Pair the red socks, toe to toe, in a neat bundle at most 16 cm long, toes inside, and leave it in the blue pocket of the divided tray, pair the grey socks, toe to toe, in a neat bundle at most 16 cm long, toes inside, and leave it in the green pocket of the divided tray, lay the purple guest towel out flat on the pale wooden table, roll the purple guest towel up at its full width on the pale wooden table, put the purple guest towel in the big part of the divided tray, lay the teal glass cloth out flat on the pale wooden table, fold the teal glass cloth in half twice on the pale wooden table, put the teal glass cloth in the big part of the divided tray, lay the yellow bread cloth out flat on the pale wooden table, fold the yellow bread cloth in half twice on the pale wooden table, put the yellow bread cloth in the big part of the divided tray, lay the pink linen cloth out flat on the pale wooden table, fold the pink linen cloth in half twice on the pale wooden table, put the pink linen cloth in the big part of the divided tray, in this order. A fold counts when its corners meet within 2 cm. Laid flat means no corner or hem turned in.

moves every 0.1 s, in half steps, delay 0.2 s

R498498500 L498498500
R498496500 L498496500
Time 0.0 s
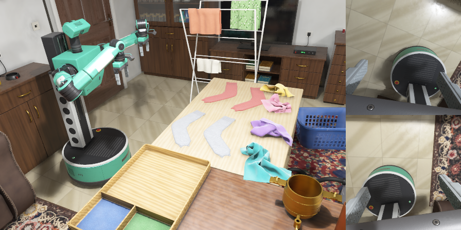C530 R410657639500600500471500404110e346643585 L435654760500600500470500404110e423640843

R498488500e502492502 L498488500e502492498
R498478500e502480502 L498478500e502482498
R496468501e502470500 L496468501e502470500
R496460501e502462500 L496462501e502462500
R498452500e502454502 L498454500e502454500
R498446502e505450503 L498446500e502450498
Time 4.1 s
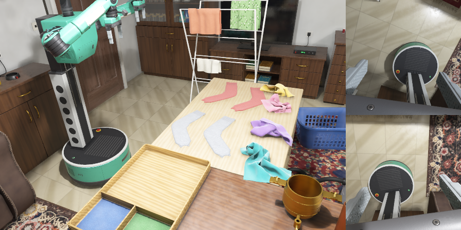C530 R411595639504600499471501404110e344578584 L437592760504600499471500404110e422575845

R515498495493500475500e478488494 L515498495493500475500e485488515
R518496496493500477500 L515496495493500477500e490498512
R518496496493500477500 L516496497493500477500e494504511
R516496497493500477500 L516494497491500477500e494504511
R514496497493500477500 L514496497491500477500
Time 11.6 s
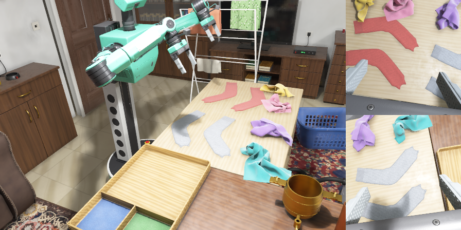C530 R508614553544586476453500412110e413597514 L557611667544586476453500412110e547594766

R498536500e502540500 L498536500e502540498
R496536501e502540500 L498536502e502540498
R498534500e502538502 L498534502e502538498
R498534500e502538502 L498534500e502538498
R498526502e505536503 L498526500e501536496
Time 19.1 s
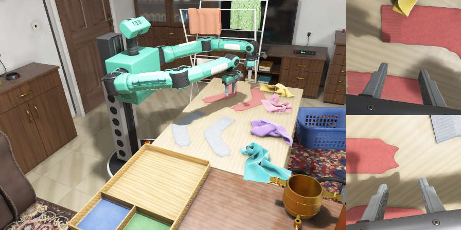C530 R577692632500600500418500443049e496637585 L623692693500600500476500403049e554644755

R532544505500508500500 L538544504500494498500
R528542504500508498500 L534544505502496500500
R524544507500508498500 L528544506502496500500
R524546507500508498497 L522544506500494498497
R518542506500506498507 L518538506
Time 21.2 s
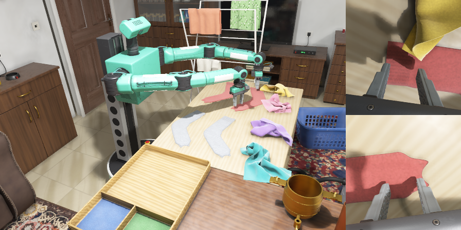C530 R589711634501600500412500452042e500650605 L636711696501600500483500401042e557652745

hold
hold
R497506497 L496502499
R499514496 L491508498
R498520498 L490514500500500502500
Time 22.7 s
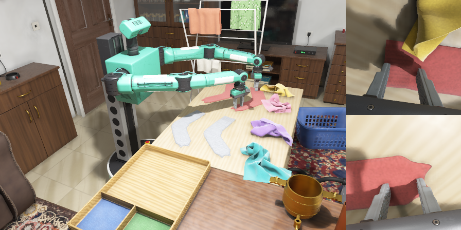C530 R589715634500600500412500453042e500653607 L635715696500600500483500401042e556654746

R496504499 L498504498
R494504499 L496504499
R494506499 L498504498
hold
R494504499 L498504500
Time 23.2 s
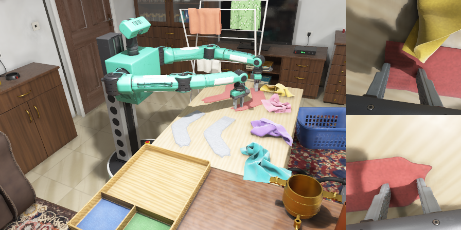C530 R589716634500600500412500453042e500654608 L635716696500600500483500401042e556655745

hold
hold
hold
R494504499500500500500
hold
hold
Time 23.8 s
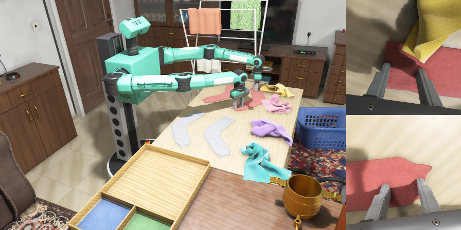C530 R589716634501600500412500453042e500654607 L635716696500600500483500401042e556655745

hold
hold
R494504499500500502492 L498504498500502500492
hold
R496504499500500500503
L498504500500500500503
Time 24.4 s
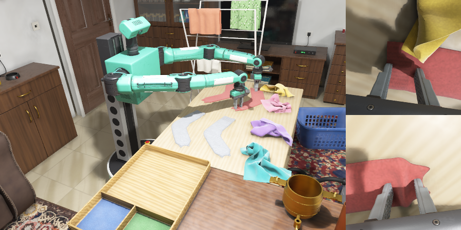C530 R589716634500600500412500453034e500654607 L635716696500600500482500402034e556655745

R496504499500500500492 L498504500500500500497
hold
R494504499500502502503
hold
R496506499500500500492 L498504500500498500493
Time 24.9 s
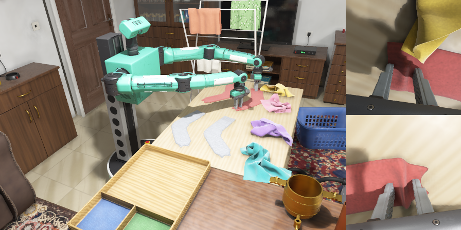C530 R589716634500600500412500453032e500654607 L635716696500600500482500402032e556655745

hold
R494504499
R494504499500500502503
R494504499500500502497 L496504501500500500496
hold
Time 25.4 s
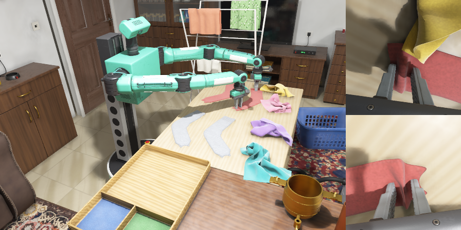C530 R589716634500600500412500453027e500654607 L635716696500600500483500401025e556655745

R496504499
hold
R496504499500500500493 L498504500500500500494
hold
R493504497500500500496 L498506500500500500495
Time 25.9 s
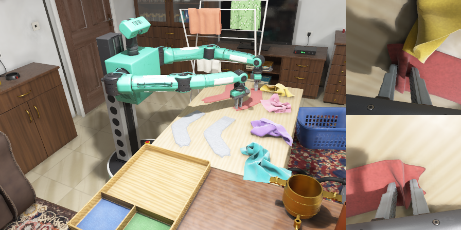C530 R589716634500600500412500453015e500654608 L635716696500600500483500401015e556655745

hold
R495506497500500500496 L498504500500500500497
R496504499
R496504499500500500497 L498504500500500500497
hold
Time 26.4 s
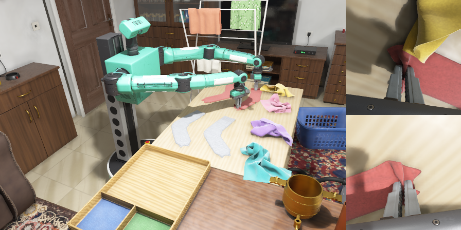C530 R589716634501600500412501453005e500654607 L635716696500600500483500401007e556655745

hold
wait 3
R493506497
hold
hold
R489500504500502502500e498518502 L489500506
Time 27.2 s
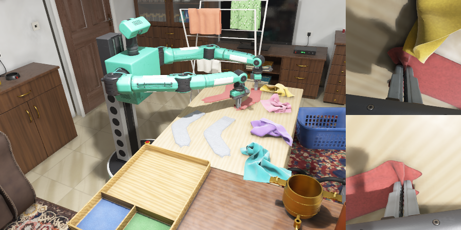C530 R589716634501600500412501453003e500654606 L635716696500600500483500401003e556655745

R478494511 L480494512500502500500
R466484522498502502500 L470484521
R457472528498502502500 L463474526500502500500
R453466530500504502500 L459468529
R455464528 L459468527500504502500
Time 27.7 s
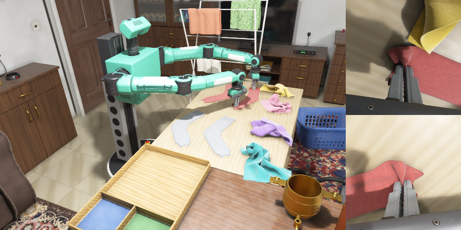C530 R584714638500600500411500454003e499654599 L630714699501600500482500402003e554654754

R457466528500502502500 L460466525
R457468530500502502500 L462466524500504500500
R458470532500504500500 L465464526
R458470533500504500500 L466464524498504500500
R458468533 L466464524
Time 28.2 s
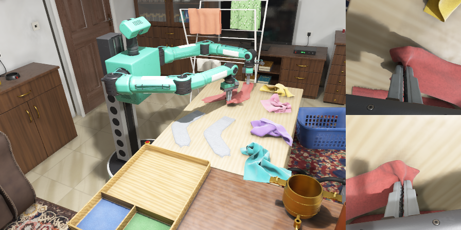C530 R573706646499600500410499457003e498649592 L621706706501600500479500402003e549652766

R458468532500504500500 L467466527500504502500
R458466533 L467464529
R458466533500502502500 L469464529500504500500
R460464535500502502500 L469466525e483488526
R462466533500504500500 L470470523e483486524
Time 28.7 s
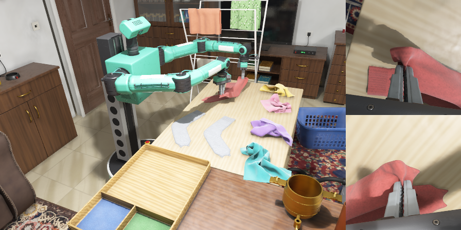C530 R563697655499600500409499459003e497644590 L613697713500600499476499403003e544649776

R467472526 L473472518502502500500
R475480516 L478478513
R487486505 L489486506500502500500
L494494501
hold
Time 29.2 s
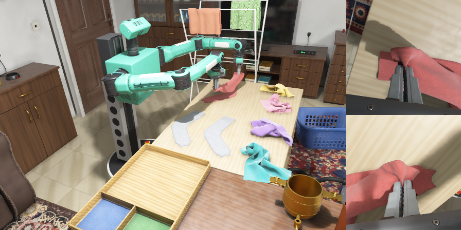C530 R557691661500600500408499461003e497641590 L607692718500600500474500403003e540647781

hold
R496498501
L498496500
hold
R498498500 L500496500
hold
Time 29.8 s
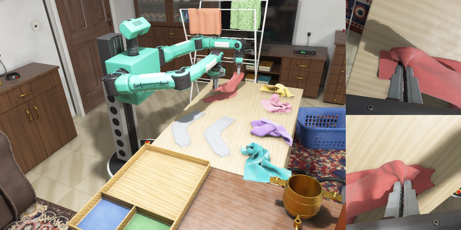C530 R557691661499600500408499461003e497641590 L608692718500600500474500403003e540647781

hold
hold
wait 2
R511496485 L510496488
R523494473500502500500 L521494475
R530490459 L531492465
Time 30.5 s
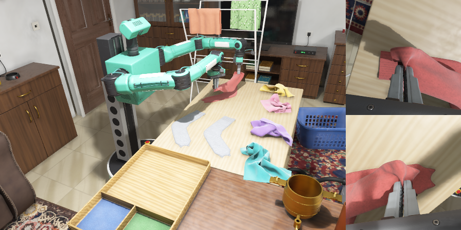C530 R557691660499600500408499460003e497641590 L609691717500600499474499403003e541647780

R530490457 L533490464502502500500
R525490464502500498500 L526490470
R517494476 L518494478
R508502488 L506502489
R497512497 L497512497
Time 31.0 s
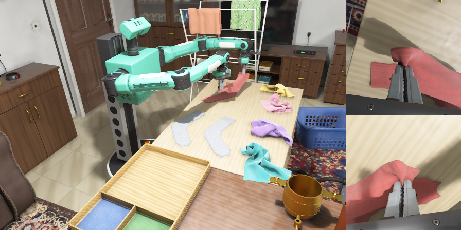C530 R565690651500600501408500461003e497641588 L616690709500600500474500404003e547646770

R487524507 L487524505
R481532514 L478532511
R474534522 L471532518
R471530525 L468530523
R471526525 L469526525
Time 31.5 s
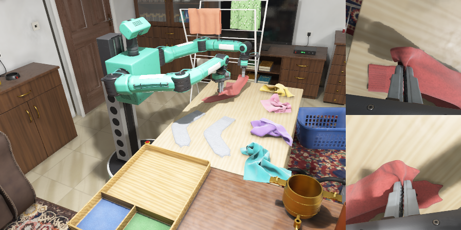C530 R562696654500600500408500461003e497644588 L613697711500600500474500404003e545649774

R470524523 L470524523
R470522523 L472522522
R470524521 L472524524e481502527
R468524521 L472524524
R468524521 L472524524
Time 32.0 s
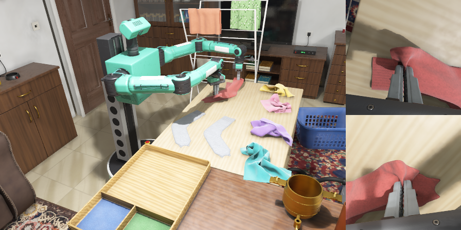C530 R555703660500600500408500461003e497647587 L606704717500600500474500404003e539651782

R470526523 L470526523
R472526524 L472526522
R474528524 L474526520
R476528521 L476526520
R481524514 L481522516
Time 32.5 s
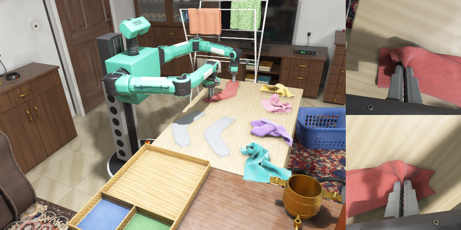C530 R548710666500600500408500461003e497651589 L599711723500600500473500404003e533652789

R486516509 L486516511
R491508504 L491506506
hold
L498498500
hold
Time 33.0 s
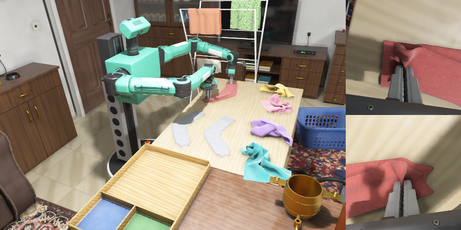C530 R546715669500600500408500461003e497653589 L597715726500600500474500404003e531653792

hold
hold
hold
R498498498 L498498498
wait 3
R498500498500500498514 L496498501500500500515
R498502498500500498537 L496498501500500500537
L498498500
R496498499
hold
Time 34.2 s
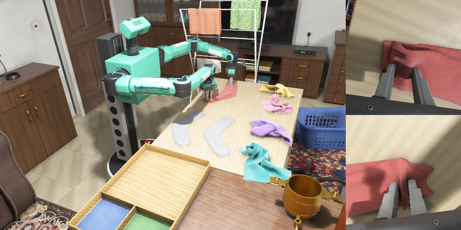C530 R546715669501600500408501461038e497653589 L596715726500600500474500404040e531653792

R498494498500500500506 L498496498500500500506
R500482498 L498484498
R498468498500500500506 L498470498500500500506
R498454498 L496456499
R498448498500500500509 L494448499500502500507
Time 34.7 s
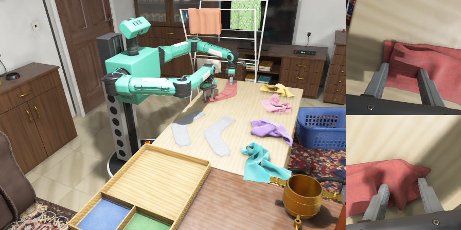C530 R546713668500600500408500461052e497651589 L597714726500600500474500404052e531653792

R496446499 L491440498500504498500
R493450495500500500508 L489438494500506498507
R489450496 L481436488500508500500
R485452495500500500509 L476434483500508500507
R482452494 L469432480502508500500e503482495
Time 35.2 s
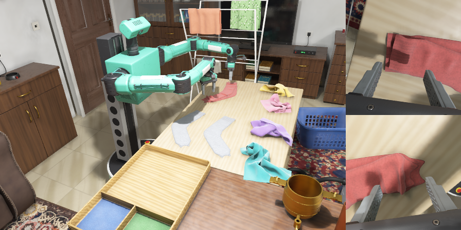C530 R545700668500600500408500461069e497645588 L595700726501600500471500404066e530650792

R480452492500500500509 L463426481500506500506
R475452489 L455422479500506500500
R471454488500500500508 L448418476500506500507
R469454488 L445416473500508500500
R467454489500500500505 L443418471500508502504
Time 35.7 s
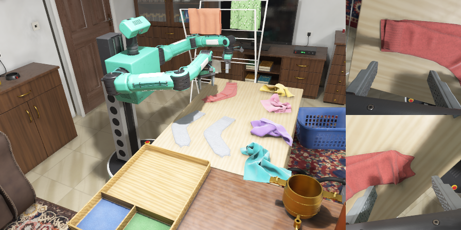C530 R540688666501600500408501461095e495638584 L586682721501600500465500407086e530646792

R471462490 L447432472500506502500
R478472490 L459448478500504500500
R487484495 L477470487
R494492499498498500500
hold
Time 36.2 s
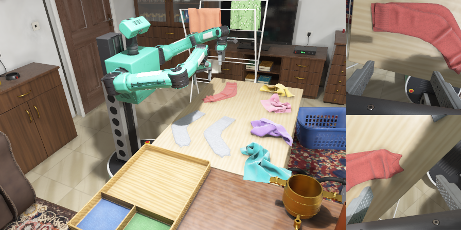C530 R534679664501600500408501461100e494633580 L574665714501600500460500409090e532643790

R498500500500500500500
R493498495 L496498499500500500497
R480494482500498500500 L491500494500504500500
R465490462500492500500 L485504487500508500495
R450486437500488500500 L479510476500512500500e505496493
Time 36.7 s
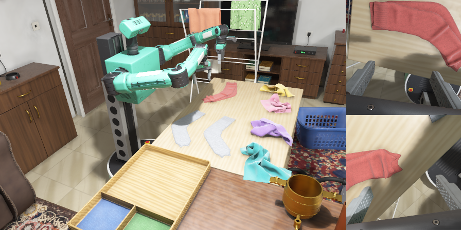C530 R533679663501600500408500461100e493633579 L574664714501600500459500409087e532643790

R438484419502486500500 L475516469500516500495e508496490
R438482413502486500500 L474520463500518500500e512500487
R445482416500484500500 L473524461500518500495
R449490423498484502500 L469528460500518500500
R451492433498484502500 L464528457500520502494
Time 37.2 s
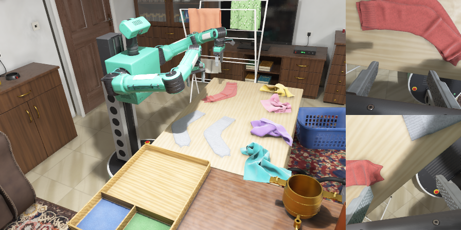C530 R520675645501600501413502451100e483633559 L568669707500600500448500415072e534643788

R456492440500484502500 L459530452500522502500
R461492441500482500500 L457532444500524500494
R464492444500482500500 L454540436500528500500
R466494448500482500500e458498458 L450552429500530500494e533506454
R472494453500482500500e459496462 L447560423500532500500e535506445
